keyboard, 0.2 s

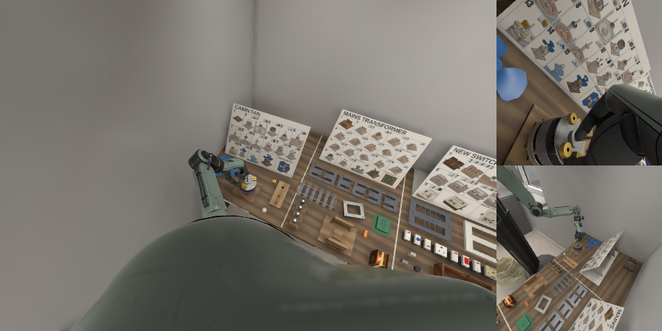R -42 877 479, 32 90 -30, 69 0 73, 15, tips 20 32 149, 21 80 150, 8 53 89, -14 48 80. Base. Head -17 57. Camera 1001, 0 84 54, 100 0 0

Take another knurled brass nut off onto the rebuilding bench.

> x1
